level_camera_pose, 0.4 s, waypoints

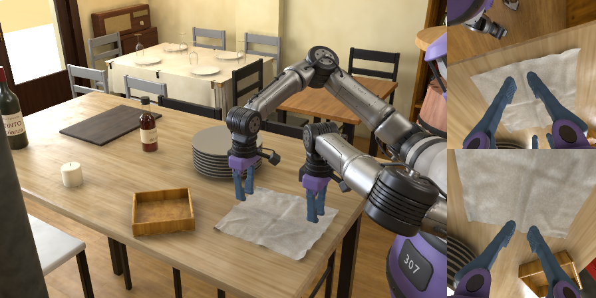R 40 653 1062, 0 100 0, -57 0 -83, 24. L 214 653 953, 0 100 0, -57 0 -83, 22. Camera 711, -1 44 90, 100 3 0
R510663515500600500443500417024 L553663488500600500443500417022

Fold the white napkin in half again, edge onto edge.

R510674516500600500446500416023 L553674488500600500446500416022
